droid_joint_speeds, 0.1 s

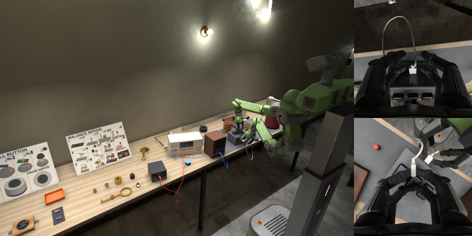R joints -27 48 25 19 130 132 34, 570 47 114, -18 -12 -98, -57 82 0, 3, tips 18 -8 146, 18 11 146, -18 4 143, -18 -5 143. L joints -22 -28 58 76 26 -105 -41, 479 65 46, 34 -1 -94, 10 99 2, 31, tips 18 24 147, 18 -23 146, -18 -23 146, -18 24 147. Torso joints 743. Base. Camera -595 1356 1085, 77 -44 -45, -50 -87 -1

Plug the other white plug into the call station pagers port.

[0.02, -0.27, 0.51, -0.01, -0.19, 0.33, -0.14, 1.00, 0.000, 0.000, 0.000, 0.000, 0.000, 0.000, 0.000, 0.000, 0.000, 0.000, 0.000, 0.000, -0.07, -0.17, 0.14, 0.14, 0.05, -0.16, 0.13, 0.76, 0.000, 0.000, 0.000, 0.000, 0.000, 0.000, 0.000, 0.000, 0.000, 0.000, 0.000, 0.000, 0.001, 0.000, 0.000, 0.00]
